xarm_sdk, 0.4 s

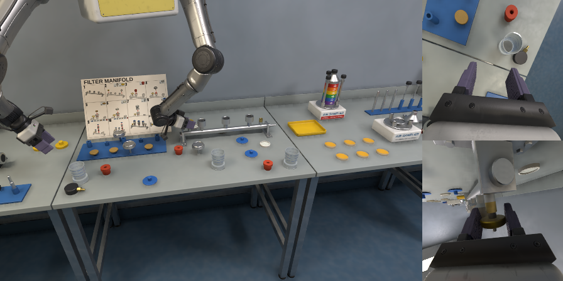R -16 -204 96, 2 -87 -50, 100 4 -1, 42. L 56 384 161, -13 -48 -87, -97 26 0, 57. Base. Camera -1057 407 732, 70 -49 -52, -59 -81 -1
right.set_servo_cartesian([-16.0, -204.4, 95.9, -178.6, 60.1, 93.3])
right.set_gripper_position(384)
left.set_servo_cartesian([55.7, 384.4, 161.0, -179.8, -30.1, -105.1])
left.set_gripper_position(516)
base.move(0.0, 0.0, 0.0)

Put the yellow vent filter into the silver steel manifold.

right.set_servo_cartesian([-16.4, -203.5, 95.9, -178.4, 59.9, 93.4])
right.set_gripper_position(483)
left.set_servo_cartesian([55.6, 384.5, 161.0, -179.8, -30.1, -105.1])
base.move(0.0, -0.1, 0.0)
